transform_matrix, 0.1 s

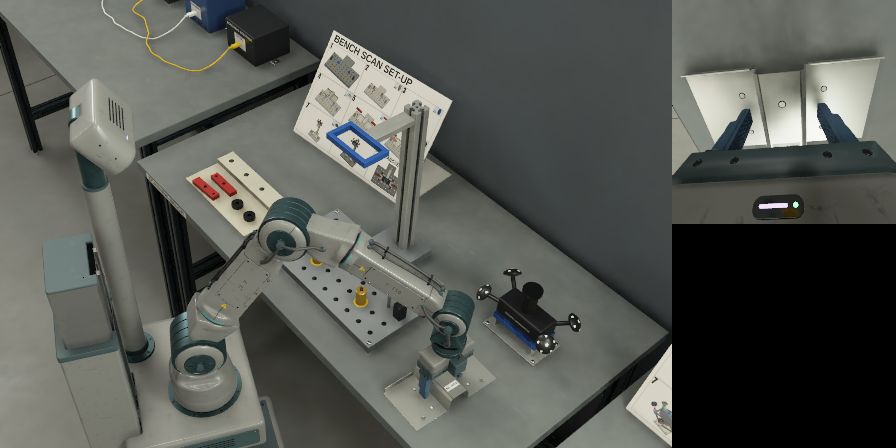R 530 -221 20, 0 0 -100, 94 33 0, 82. Base. Camera 4 -1141 1504, 21 68 -70, 96 -28 2
matrix: -0.328 0.945 0.000 0.530 0.945 0.328 0.003 -0.221 0.003 0.001 -1.000 0.020; gripper: 0.082
base: 0.000 0.000 0.000

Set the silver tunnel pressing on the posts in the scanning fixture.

gripper: 0.043
